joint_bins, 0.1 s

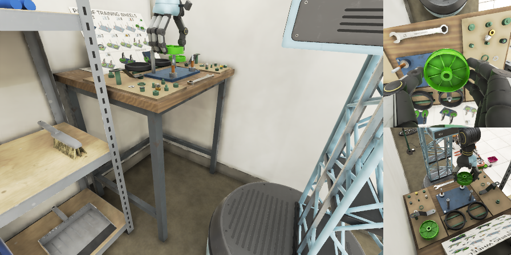R joints 22 30 17 120 -16 32 -70, 607 -84 936, 0 0 -100, 25 97 0, 100, tips 0 -64 176, 30 52 178, 0 60 178, -30 52 178. Torso joints 530. Base. Camera 146 586 1012, 40 -78 -49, -88 -48 3

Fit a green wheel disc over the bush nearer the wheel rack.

129 129 127 129 127 126 127 144 128 128 128 128 128 128 128 128 128 128 128 128 128 128 128 128
